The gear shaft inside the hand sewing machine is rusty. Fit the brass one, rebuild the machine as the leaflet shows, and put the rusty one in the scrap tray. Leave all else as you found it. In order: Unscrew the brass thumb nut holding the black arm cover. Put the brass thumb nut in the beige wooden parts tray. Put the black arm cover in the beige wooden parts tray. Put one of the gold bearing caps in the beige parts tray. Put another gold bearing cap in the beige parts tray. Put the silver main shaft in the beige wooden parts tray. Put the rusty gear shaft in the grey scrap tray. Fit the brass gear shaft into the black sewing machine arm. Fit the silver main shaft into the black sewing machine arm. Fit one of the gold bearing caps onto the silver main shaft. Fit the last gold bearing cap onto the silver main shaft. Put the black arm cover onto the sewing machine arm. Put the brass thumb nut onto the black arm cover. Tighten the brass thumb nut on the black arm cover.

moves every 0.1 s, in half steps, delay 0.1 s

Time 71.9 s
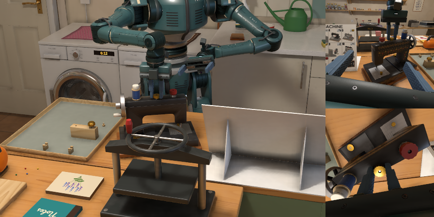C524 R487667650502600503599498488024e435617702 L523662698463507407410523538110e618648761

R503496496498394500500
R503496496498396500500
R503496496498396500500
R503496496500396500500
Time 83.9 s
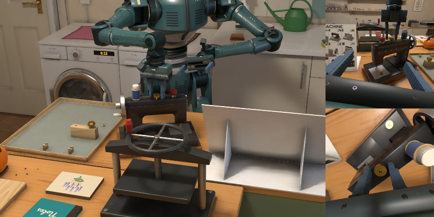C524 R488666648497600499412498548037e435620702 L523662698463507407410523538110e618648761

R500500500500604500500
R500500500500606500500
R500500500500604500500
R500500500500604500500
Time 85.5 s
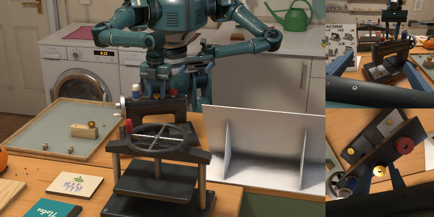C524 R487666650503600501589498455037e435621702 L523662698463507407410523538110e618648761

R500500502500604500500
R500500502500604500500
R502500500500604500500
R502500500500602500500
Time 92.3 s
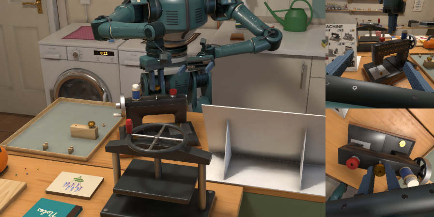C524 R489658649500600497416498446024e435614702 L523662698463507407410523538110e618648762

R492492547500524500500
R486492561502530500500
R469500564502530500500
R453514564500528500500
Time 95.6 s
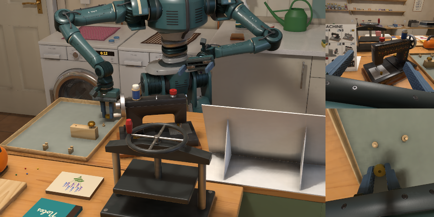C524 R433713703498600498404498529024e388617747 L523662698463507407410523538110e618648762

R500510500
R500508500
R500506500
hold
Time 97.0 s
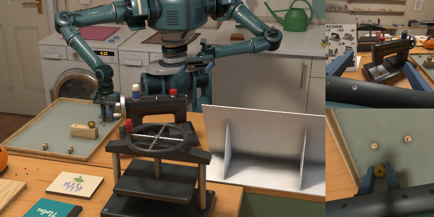C524 R433716703498600498404498529024e388618746 L523662698463507407410523538110e618648762

hold
R500500500
hold
hold
R500502500
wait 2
R500502502500500500514
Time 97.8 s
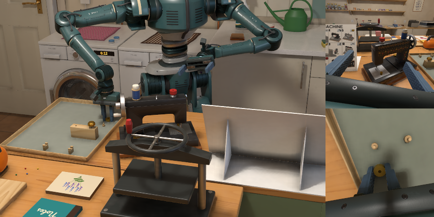C524 R433716703498600498404498529024e388618746 L523662698463507407410523538110e618648762

R500500502
hold
hold
hold
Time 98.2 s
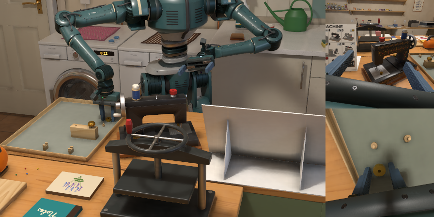C524 R433716703498600498404498529038e388618746 L523662698463507407410523538110e618648762

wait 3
R500500500500500500505
hold
hold
R500500500500500500497
hold
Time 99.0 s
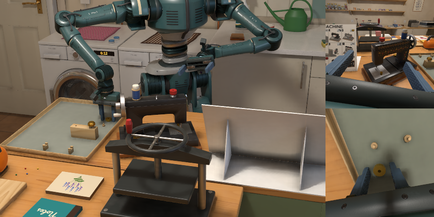C524 R433716703498600498404498529043e388618746 L523662698463507407410523538110e618648762

hold
hold
R502488500
R502474500500500500504
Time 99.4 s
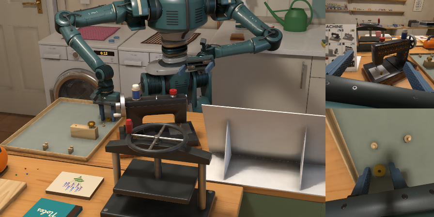C524 R433716703498600498404498529040e388618746 L523662698463507407410523538110e618648762

R500458498
R501446496500502500505
R514434488500510500500
R529428480502518500503
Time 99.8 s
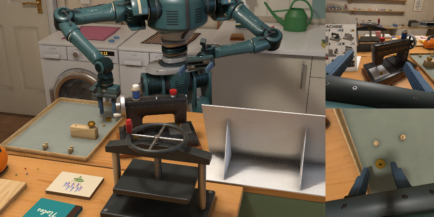C524 R434706703498600498405498531047e387615749 L523662698463507407410523538110e618648762

R540428473502522500500
R542428471500522500503
R544428470500524500500
R544426470500524500504
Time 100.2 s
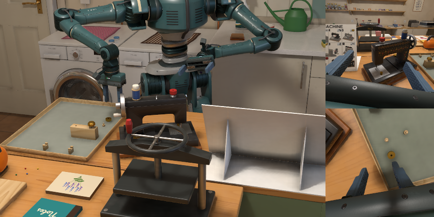C524 R442690697497600498411498546053e388615747 L523662698463507407410523538110e618648762

R544426474500524500500
R543424480500524500503
R543422478500524500500
R544426472500524500500
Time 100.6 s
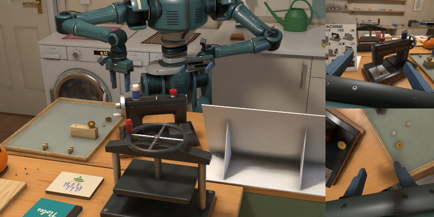C524 R451674692497600499421498561060e391617740 L523662698463507407410523538110e618648762

R552442459500526500500
R560458445500530500504
R563468438500532500500
R563472440500534500500
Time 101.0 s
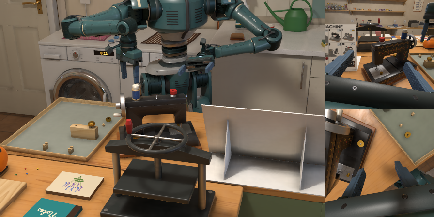C524 R463662682497600500435498576064e400619727 L523662698463508407410523538110e618648762

R564474442500534500500
R566474440500532500503
R567474438498532500500
R563478440498532500500
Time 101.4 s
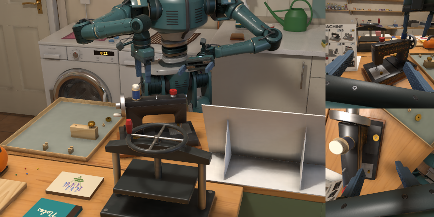C524 R476656669497600501456497590067e415620713 L523662698463508407410523538110e618648762

R544492445498532500500
R523510449498530500500
R510520455498526500500
R505522462500522500500
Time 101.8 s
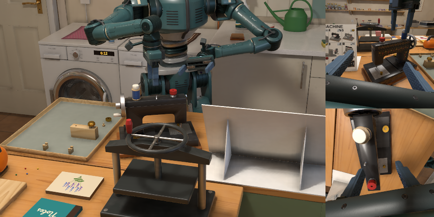C524 R484655659497600501476498597067e428619705 L523662698463507407410523538110e618648762

R504518472500516500500
R502512482498512500500
R501506492
R501502496
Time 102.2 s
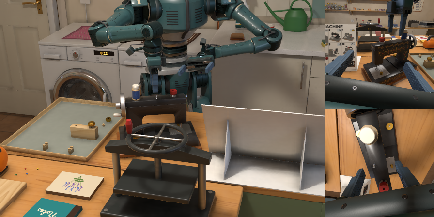C524 R485659652497600502490498599067e432620703 L523662698463508407410523538110e618648762

R500500498500500500500
R500500500
R500502502
R498508500
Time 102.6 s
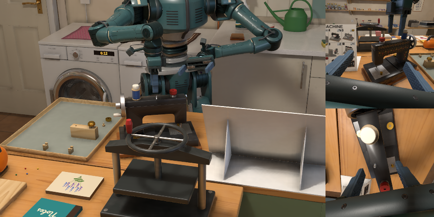C524 R485659652497600502490498599067e433620703 L523662698463507407410523538110e618648762

R498516500500500500503
R500526498
R502532498500500500492
R500534498
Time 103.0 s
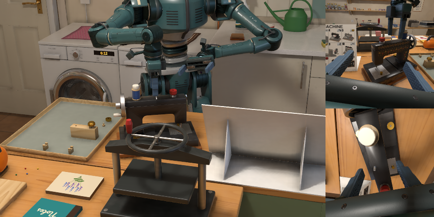C524 R485663652497600502490498599070e432622703 L523662698463507407410523538110e618648762

R500534498500500500496
R498532500
R498526500
R498520498
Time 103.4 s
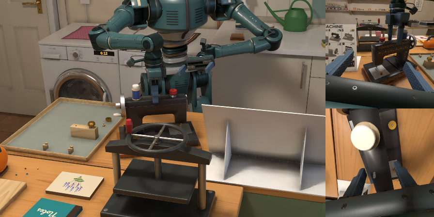C524 R485670651497600502490498599061e432625704 L523662698463508407410523538110e618648762

R498514498
hold
R500502500
hold
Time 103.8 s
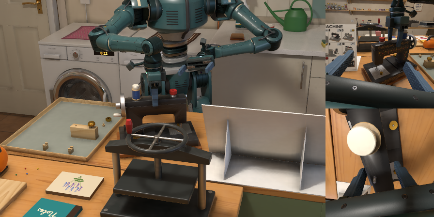C524 R485673651497600502490498599061e432626704 L523662698463507407410523538110e618648762

hold
R500500500500500500460
R500500500500500500460
R500500500500500500460
R500500500500500500460
R500500500500500500460
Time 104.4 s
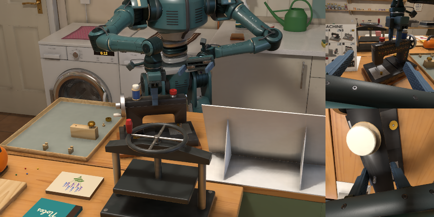C524 R485673651497600502490498599044e432626704 L523662698463507407410523538110e618648762

R500500500500500500490
R500500500500500500490
R500500500500500500490
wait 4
R500496498
R500492498
R500488500
R502482500
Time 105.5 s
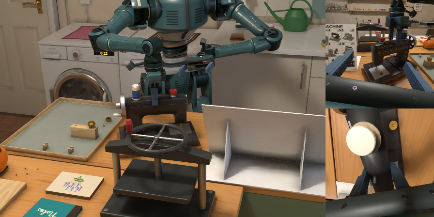C524 R485672651497600502490498599044e432626704 L523662698463508407410523538110e618648762

R502482500
R502486502
R500490502
hold
